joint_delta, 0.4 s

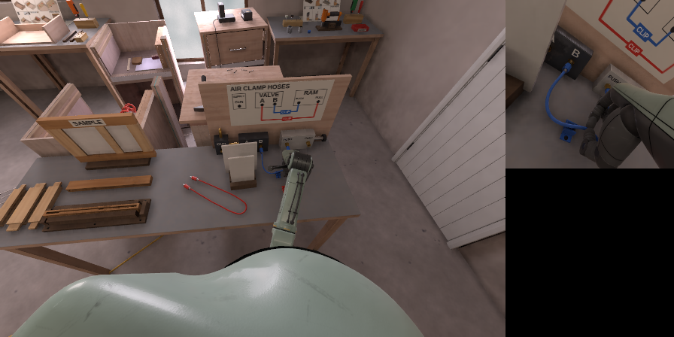R joints -12 16 96 8 -74 -11, 662 166 831, 3 1 -100, 92 40 3, 0, tips 23 45 129, 26 63 131, 8 54 75, -14 51 67. Torso joints 629. Base. Head 28 53. Camera 95 35 1601, 53 28 -80, 47 -88 0

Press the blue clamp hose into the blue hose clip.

R501502494503504496501t501516491i502485491m500500501r500500500 B500500500
